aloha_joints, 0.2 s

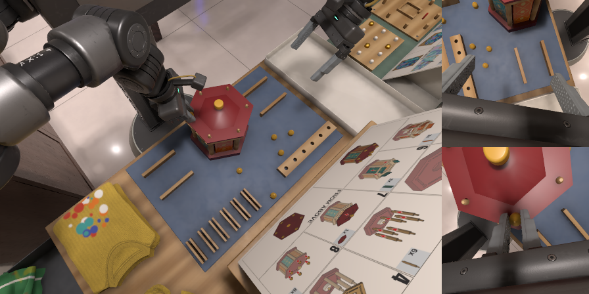R joints 106 16 -102 136 -64 -10 149, 385 -52 171, 15 27 -95, 86 -50 -1, 16. L joints 108 51 -107 102 -62 38 31, 493 252 230, -15 -54 -83, -89 45 -13, 110. Torso joints 725. Base. Camera 666 -186 703, -28 23 -93, 67 74 -1
[1.891, 0.887, -1.859, 1.787, -1.082, 0.655, 0.545, 1.00, 1.851, 0.280, -1.783, 2.371, -1.120, -0.170, 2.596, 0.15, 0.725, 0.000, 0.000, 0.000]

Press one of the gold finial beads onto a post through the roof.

[1.891, 0.888, -1.859, 1.789, -1.082, 0.654, 0.547, 1.00, 1.864, 0.279, -1.784, 2.373, -1.118, -0.160, 2.601, 0.00, 0.725, 0.000, 0.000, -0.001]
